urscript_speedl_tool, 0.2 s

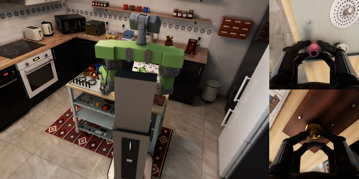R 122 1050 1459, 2 100 1, 38 1 -92, 16, tips 18 -16 145, 18 17 144, -18 5 142, -18 -5 142. L -260 1079 1491, 0 100 0, 50 0 86, 16, tips 19 15 145, 18 -17 146, -18 -17 146, -18 17 145. Base. Camera 1109, 3 58 82, 100 -6 0

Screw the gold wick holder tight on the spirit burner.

speedl(in_tool([0.007, -0.030, 0.000, -0.02, 0.00, 1.77]), a=5) # right
rq_move(252) # right
set_thumb([0.000, 0.000, 0.000]) # right
set_index([0.000, 0.000, 0.000]) # right
set_middle([0.000, 0.000, 0.000]) # right
set_ring([0.000, 0.000, 0.000]) # right
speedl(in_tool([0.000, 0.000, 0.000, 0.00, 0.00, 0.00]), a=5) # left
rq_move(253) # left
set_thumb([0.000, 0.000, 0.000]) # left
set_index([0.000, 0.000, 0.000]) # left
set_middle([0.000, 0.000, 0.000]) # left
set_ring([0.000, 0.000, 0.000]) # left
set_base([0.000, 0.000, 0.00])
